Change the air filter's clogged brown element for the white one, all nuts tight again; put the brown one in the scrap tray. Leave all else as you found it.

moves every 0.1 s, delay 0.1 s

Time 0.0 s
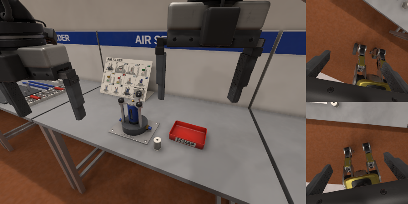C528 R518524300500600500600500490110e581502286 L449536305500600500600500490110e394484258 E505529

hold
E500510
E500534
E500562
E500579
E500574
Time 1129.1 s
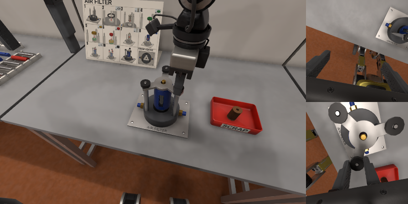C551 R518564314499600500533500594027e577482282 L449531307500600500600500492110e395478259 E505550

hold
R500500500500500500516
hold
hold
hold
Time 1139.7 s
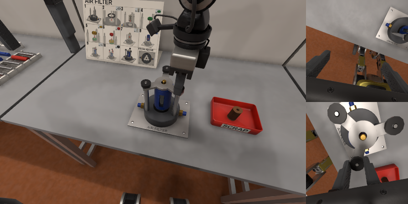C551 R518564314499600500534501594027e578482282 L449531307500600500600500491110e396478259 E505550

hold
R500500500500500500516
hold
hold
hold
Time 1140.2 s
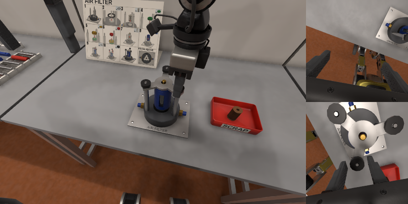C551 R518564314499600500534501594043e577481281 L449531307500600500600500491110e395478259 E505550

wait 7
R500500500500493500500
R500500500500481500500
R500500500500472500500
R500500500500469500500
R500500500500469500500
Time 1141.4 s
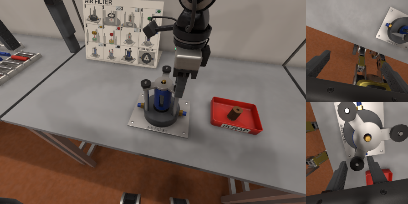C551 R518564314499600500510501599043e578483282 L449531307500600500600500491110e395478259 E505550

R500500500500469500500
R501500500500469500500
R501500500500469500500
R500500500500469500500
R500501500500469500500
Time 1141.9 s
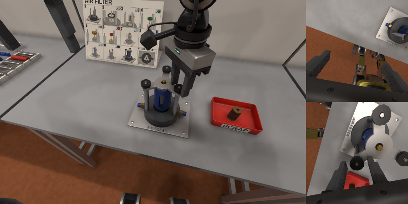C551 R518564314500600499459501591043e581488285 L449531307500600500600500491110e395478259 E505550

R500500500500469500500
R500500499500469500500
R500500499500469500500
R500501500500469500500
R500500501500469500500
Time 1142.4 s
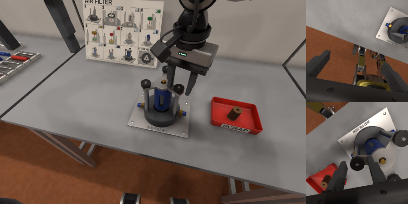C551 R518564314500600499416501554043e583493287 L449531307500600500600500491110e395478259 E505550

R500500500500469500500
R500500500500469500500
R500500500500469500500
R500500500500469500500
R500500500500469500500
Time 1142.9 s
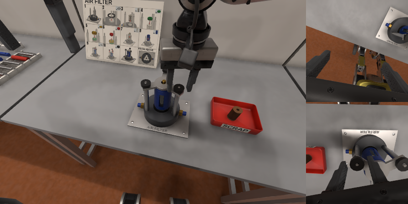C551 R518564314501600499400501493043e584497289 L449531307500600500600500491110e395478259 E505550

R500500499500469500500
R500500500500469500500
R500500500500469500500
R500500500500469500500
R500500500500469500500
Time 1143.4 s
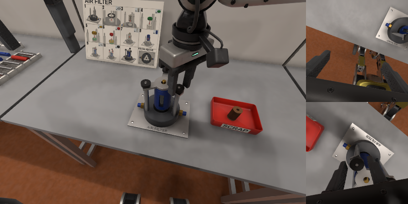C551 R518564314501600500421501439043e585501290 L449531307500600500600500491110e395478259 E505550

R500501501500469500500
R500500501500469500500
R500500500500476500500
R500500500
R500500500500497500500
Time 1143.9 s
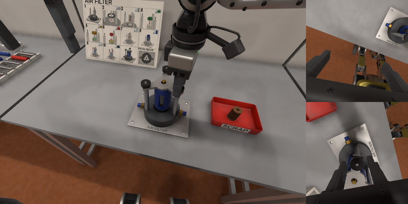C551 R518564314501600500464501407043e586504291 L449531307500600500600500491110e395478259 E505550

hold
hold
hold
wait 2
R500500500500500500496
hold
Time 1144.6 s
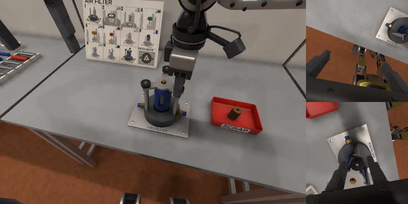C551 R518564314501600500466501406043e586505291 L449531307500600500600500491110e395478259 E505550

R500500500500500500496
hold
R500500500500500500496
hold
R500500500500500500496
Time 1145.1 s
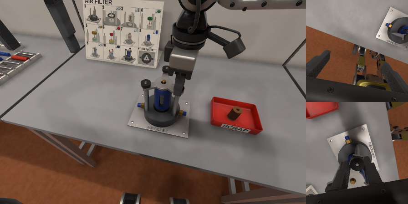C551 R518564314501600500466501406032e586505291 L449531307500600500600500491110e395478259 E505550

hold
R500500500500500500496
hold
R500500500500500500496
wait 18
R500500500500509500500
R500500500500525500500
R500500500500537500500
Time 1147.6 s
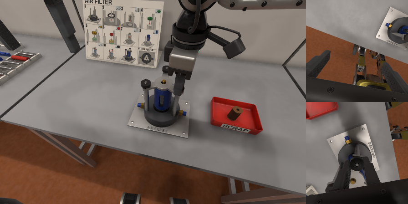C551 R518564314501600500462501408027e586504291 L449531307500600500600500491110e395478259 E505550

R500500500500540500500
R500500500500540500500
R500500500500540500500
R500500500500540500500
R500500500500540500500
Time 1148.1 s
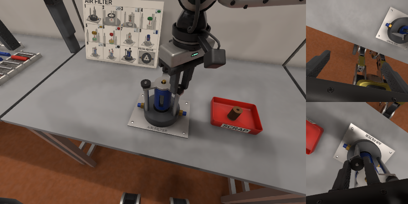C551 R518564314501600499411501455027e586502290 L449531307500600500600500491110e395478259 E505550

R500500500500540500500
R500500500500540500500
R500500500500540500500
R500500500500540500500
R500500500500541500500
